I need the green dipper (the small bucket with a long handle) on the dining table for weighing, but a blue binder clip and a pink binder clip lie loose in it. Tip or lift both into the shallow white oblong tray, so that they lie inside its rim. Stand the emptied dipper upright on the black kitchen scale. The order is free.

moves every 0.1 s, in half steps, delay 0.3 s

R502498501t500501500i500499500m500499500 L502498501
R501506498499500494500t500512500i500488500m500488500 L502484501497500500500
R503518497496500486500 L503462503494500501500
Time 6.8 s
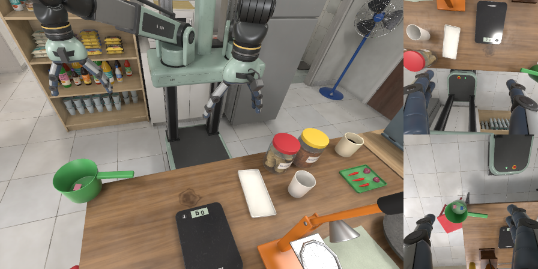C545 R414587376501600500595499530126t500425646i512574647m488574647e423536399 L522583358499600501405500470126t500575645i512426647m488426647e527531381

R501534493493500474500t500511499i500489499m500489499 L503432505490500502500
R501550493489500463500t500507499i500490499m500490499 L504408508485500503500
R500566490485502452500t500506500i500489500m500489500 L504390511482500503500
R498576490482508444500t500506500i500488500m500488500 L504386514482500503500
R496580492481512441500t500506500i500488500m500488500 L503384518482500503500
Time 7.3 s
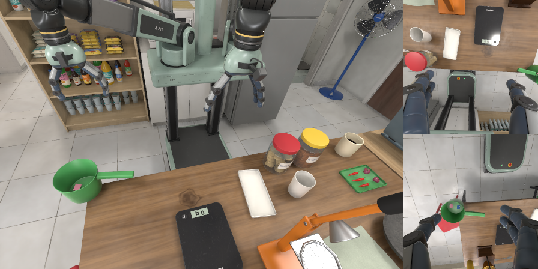C545 R414592375514599497595488530103t500439645i512559647m488559647e417540400 L523574358498600496405497470126t500575645i512426647m488426647e528523385

R495582493481518438500t500507500i500488500m500488500 L503386521482500503500
R497580495483522439500t500508500i500488500m500488500 L505396522483500504500
R498580496483526439500t500509500i500488500m500488500 L506414521486500504500
R498578496483528442500t500509500i500489500m500489500 L506442515490500502500
R499576494483532445500t500509500i500495500m500495500 L504468508
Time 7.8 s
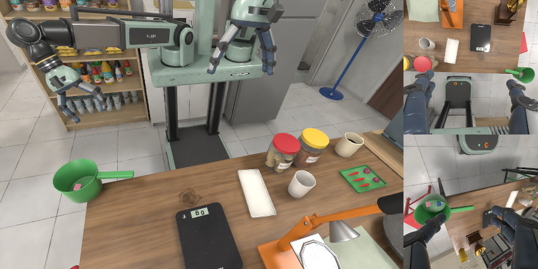C545 R414608373553583481584452526076t500448646i512542647m488542647e397562405 L523550362496598482405491471126t500575645i512426647m488426647e529503394

R501574493485534446500t500509500i500496500m500496500
R505574491488538446500t500511500
R506572489489540447500t500503499i500496499m500496499
R507572488491542448500t500512498i500489498m500489498
R510570485491542451500t500504500i500497500m500497500
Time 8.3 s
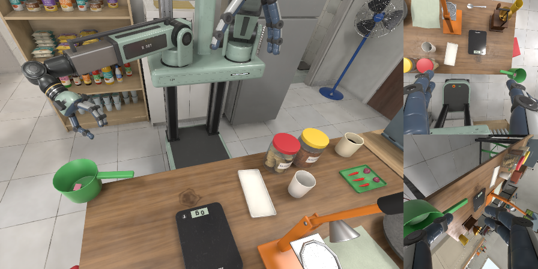C545 R413624371575551458562423516053t500462646i512532647m488532647e386591415 L523542363495597478405489471126t500575645i512426647m488426647e530497398

R512570482493544452500t500512498i500493499m500493499
R515568476495546452500t500499501i500506501m500505501
R517566473497546453500i500505501m500505501
R519562471497544456500
R520556472499542460500
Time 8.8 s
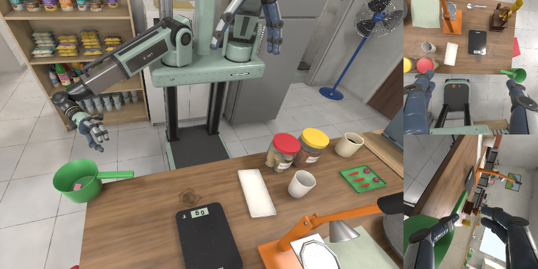C545 R413639367571520432532405506035t500473644i512525646m488525646e390619425 L523542363495597478405489471126t500575645i512426647m488426647e530497398

R518546476498536467500
R515534479500528474500
R511522486500518484500
R506510492502510491500
hold
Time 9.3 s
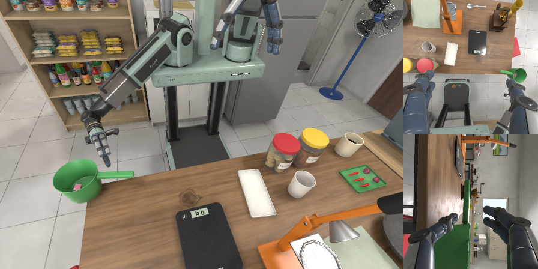C545 R416651361551501414505400502045t500469645i512530647m488530647e402637429 L523542363495597478405489471126t500575645i512426647m488426647e530497398

hold
hold
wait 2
R503496500 L504498501
hold
hold
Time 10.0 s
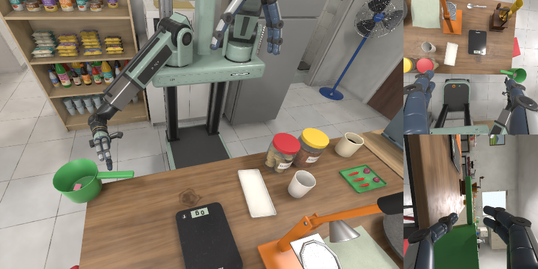C545 R416652360547500412501400501045t500469645i512530647m488530647e405639429 L523542363495597478405489471126t500575645i512426647m488426647e530497398

hold
R504498498
R511502483497500500500
R521506465
R528508450
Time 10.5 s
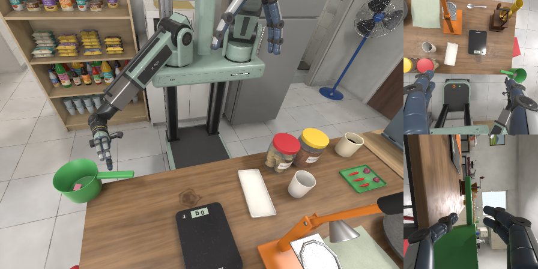C545 R416652360547500412501400501045t500469645i512530647m488530647e405638429 L524542363495597478405489471126t500575645i512426647m488426647e530497398

R530506447
R527502452
R522500461
R513498477
hold
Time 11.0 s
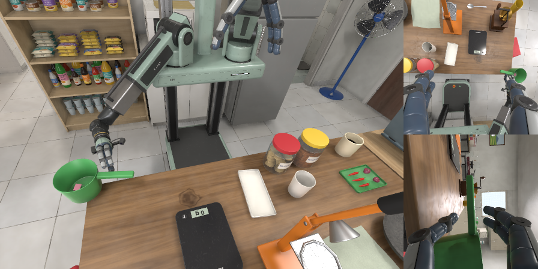C545 R422654351547499412501400502045t500469645i512530647m488530647e409641421 L524542363495597478405489471126t500575645i512426647m488426647e530497398

hold
hold
Rt500505500i500495500m500495500
hold
Rt500505500i500495500m500495500
Rt500505500i500495500m500495500
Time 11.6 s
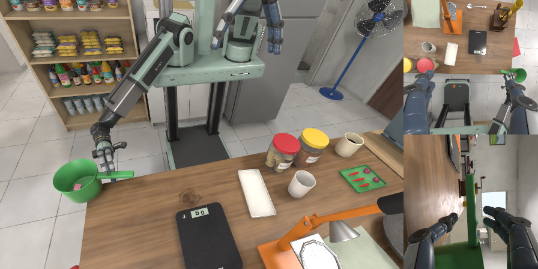C545 R423654348547499412501400502044t500469645i512530647m488530647e410641419 L524542363495597478405489471126t500575645i512426647m488426647e530497398

Rt500505500i500495500m500495500
Rt500505500i500495500m500495500
Rt500505500i500495500m500495500
Rt500505500i500495500m500495500
Rt500505500i500495500m500495500
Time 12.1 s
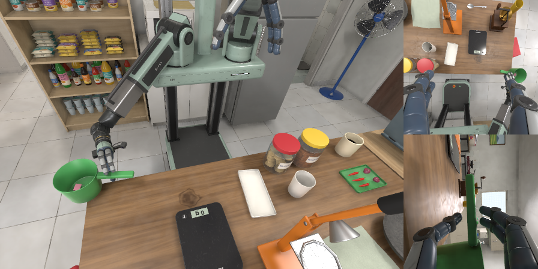C545 R423654348547499412501400502028t500477645i512522647m488522647e410641419 L524542363495597478405489471126t500575645i512426647m488426647e530497398

Rt500505500i500495500m500495500
Rt500505500i500495500m500495500
Rt500505500i500494500m500494500
Rt500505500i500499500m500499500
Rt500510496i500492497m500492497
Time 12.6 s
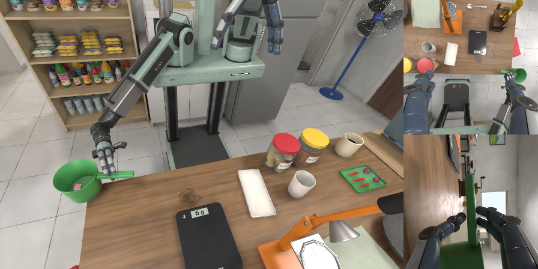C545 R423654348547499412501400502015t500484645i512516647m488516647e410641419 L524542363495597478405489471126t500575645i512426647m488426647e530497398

Rt500519490i500484493m500484493
Rt500526484i500476489m500476489
R501496498i500477489m500477489
R501482498t500526485i500476489m500476489
R503466500i500477489m500477489
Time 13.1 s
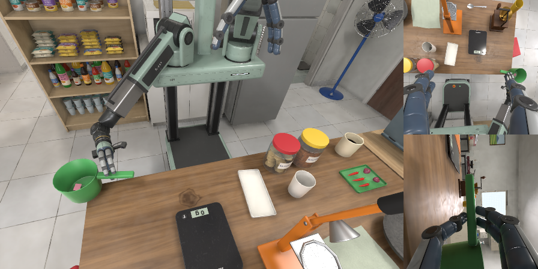C545 R423654348547499412501400502010t500487645i512515647m488515647e410641419 L524542363495597478405489471126t500575645i512426647m488426647e530497398

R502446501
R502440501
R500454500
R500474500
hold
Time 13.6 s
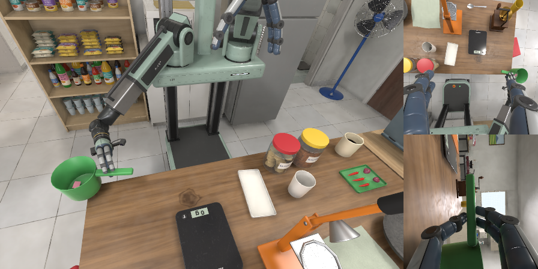C545 R423647348547499412501400502010t500487645i512515647m488513646e410634419 L524542363495597478405489471126t500575645i512426647m488426647e530497398

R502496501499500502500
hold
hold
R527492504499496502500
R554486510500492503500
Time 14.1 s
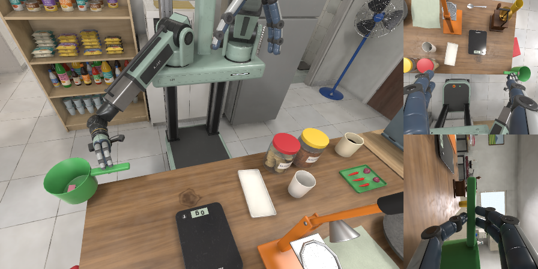C545 R423644348547499412501400502010t500487645i512515647m488513646e410632419 L524542363495597478405489471126t500575645i512426647m488426647e530497398

R581482518505484507500
R595484523510476510500
R599486527514470517500
R601490529519466521500
R601494529521466525500
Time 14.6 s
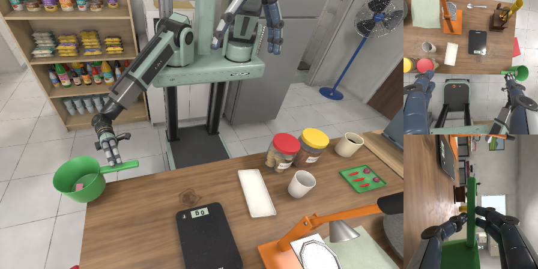C545 R435642351554502416504400500010t500487645i512515647m488513646e417628420 L524542363495597478405489471126t500575645i512426647m488426647e530497398

R601496529520466527500
R604498528518468528500
R605500530517468530500i500476489m500479491
R606500528516468531500
R606502528516468531500
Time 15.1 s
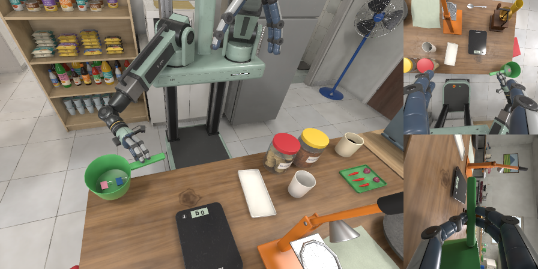C545 R457641356570524433522403489010t500487645i512515647m488513646e428616418 L524542363495597478405489471126t500575645i512426647m488426647e530497398

R606502528513468531500
R608504529513468531500
R608504529513468531500
R608504529513468531500
R606504528510468532500
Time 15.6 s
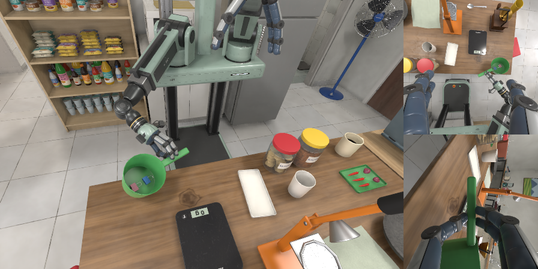C545 R481642363575547454547413487010t500487645i512515647m488513647e444606415 L524542363495597478405489471126t500575645i512426647m488426647e530497398

R603506525507468532500
R602506524506468534500
R600508523506468534500
R596510522505468532500
R592512521503468534500
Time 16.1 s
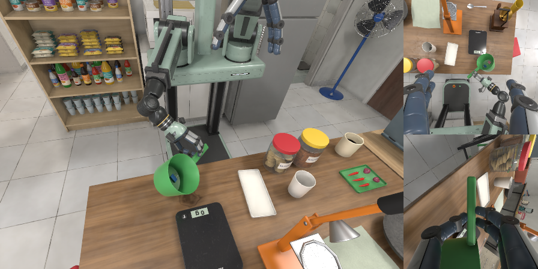C545 R504645369570568476568427494010t500487645i512515647m488513647e464598410 L524542363495597478405489471126t500575645i512426647m488426647e530497398

R586516519500468534500
R581518518499468533500
R577522517498468534500
R573522516496468533500 L500498500
R572524513495470535500
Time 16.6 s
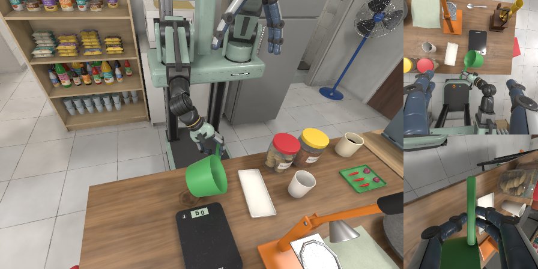C545 R524649374554584493584447511010t500487645i512515647m488513647e486594404 L524542363495597478405489471126t500575645i512426647m488426647e530497398

R571526512492472535500
R565526509492480532500
R555522506493488528500
R534514502
R517506501498498509500
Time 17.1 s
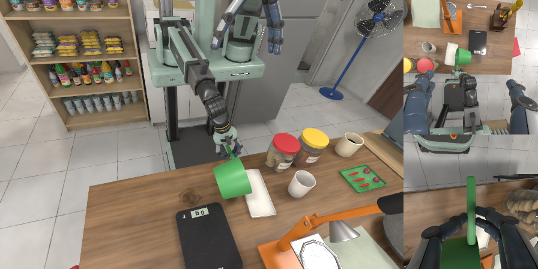C545 R540655377532595499590470532010t500487645i512515647m488514647e509594402 L524542363495597478405489471126t500575645i512426647m488426647e530497398

hold
Rt500526486m500478489
R500496500498500499500
hold
R500498500497500500500
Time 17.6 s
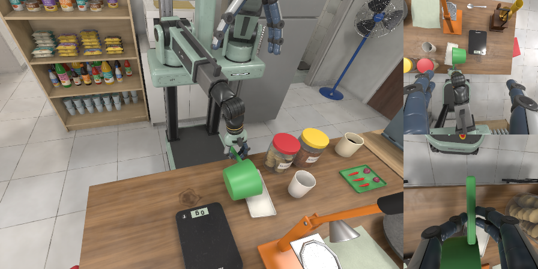C545 R544657377524597498591478534010t500487645i512515647m488514647e517594402 L524542363495597478405489471126t500575645i512426647m488426647e530497398

R496508499487502510500
R493518499478504521500
R493520499471506528500
R494516498473504530500
R497510495478502526500
R499506492485502524500
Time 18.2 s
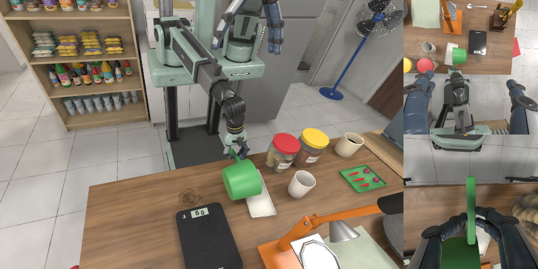C545 R543659377518598490593486534010t500487645i512514647m488514647e520596407 L524542363495597478405489471126t500575645i512426647m488426647e530497398

R503504490492502519500
R507502488494500516500
R509500486496500515500
R509500486497500513500
R506500487495500512500
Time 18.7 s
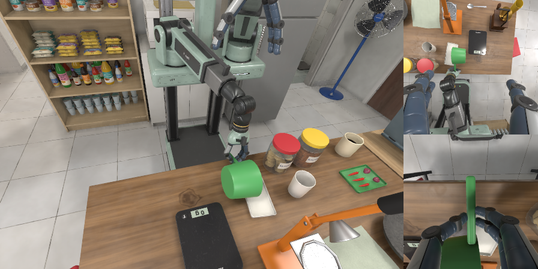C545 R543662375500597478594507533010t500487645i512514647m488514647e528598410 L524542363495597478405489471126t500575645i512426647m488426647e530497398

R506500487495500512500
R506498487495500512500
R507498485495500512500
R508498484495500512500
R508498484496500515500
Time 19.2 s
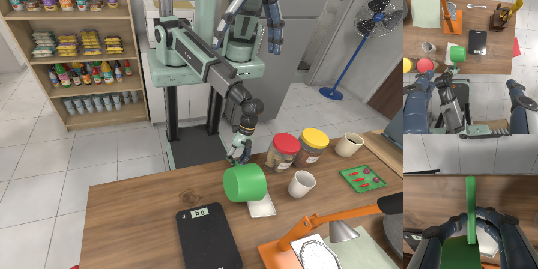C545 R544662372491596475593517533010t500487645i512514647m488514647e534599408 L524542363495597478405489471126t500575645i512426647m488426647e530497398

R510498485496500517500
R510496485493500521500
R512494489492500522500
R511492493492500525500
R511492496494500523500
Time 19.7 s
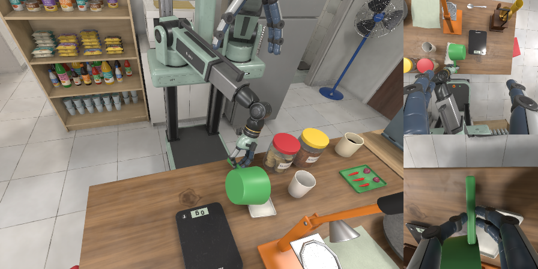C545 R545662369481594473590528532010t500487645i512514646m488514647e541600406 L524542363495597478405489471126t500575645i512426647m488426647e530497398

R508492496493500521500
R504494498496500515500
R503496500
hold
hold
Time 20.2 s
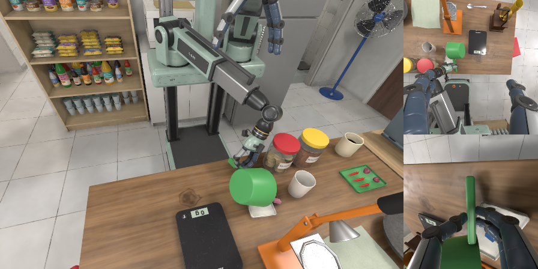C545 R547661367466588468585544531010t500487645i512514646m488514647e550602406 L524542363495597478405489471126t500575645i512426647m488426647e530497398

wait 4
R497498500
hold
hold
hold
R498484496502500491500
